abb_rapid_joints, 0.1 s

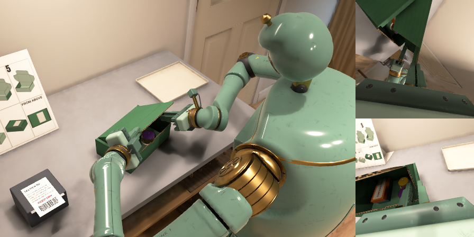R joints 67 32 -102 126 32 -118 143, 464 -100 100, 89 -1 -45, -4 -100 -5, 16. L joints 40 56 -51 115 130 -34 69, 446 92 180, 26 -94 -20, 59 -1 81, 2. Torso joints 361. Base. Camera -27 719 954, 35 -65 -67, -84 -54 8
T_ROB_R: MoveAbsJ [66.9,32.0,-101.7,126.4,31.8,-118.1,142.7], vmax, fine, tool0;
T_ROB_R: g_MoveTo 15.9;
T_ROB_L: MoveAbsJ [39.6,55.5,-50.9,114.9,130.2,-34.2,69.3], vmax, fine, tool0;
T_ROB_L: g_MoveTo 1.9;
Set_torso [361.3];
Set_base [0.0,0.0,0.0];

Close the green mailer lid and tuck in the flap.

T_ROB_R: MoveAbsJ [70.8,41.3,-104.1,134.1,31.3,-110.5,140.6], vmax, fine, tool0;
T_ROB_R: g_MoveTo 10.9;
T_ROB_L: MoveAbsJ [34.1,54.7,-47.6,115.3,130.4,-33.2,61.0], vmax, fine, tool0;
T_ROB_L: g_MoveTo 0.4;
Set_base [0.1,-0.1,0.0];
